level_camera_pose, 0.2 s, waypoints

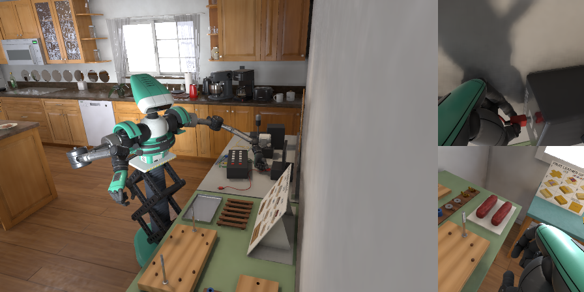R -380 626 938, 33 94 -7, -22 0 -98, 11, tips 17 28 106, 17 66 108, 6 44 74, -10 40 66, -22 40 59. L 295 855 1636, 30 6 -95, 11 -99 -3, 0, tips 14 -36 124, 16 -57 125, 7 -45 62, -10 -43 55, -22 -42 51. Base. Camera 899, -1 38 92, 100 3 0
R405656484533594493478500402011t500500500i500500500m500500500r500500500l500500500 L574714659530506405511401497000t500500500i500500500m500500500r500500500l500500500 B500500500

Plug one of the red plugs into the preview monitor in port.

Rl500500499 L574714659530508405511401495000t504476490i505524488r500501500l501501500
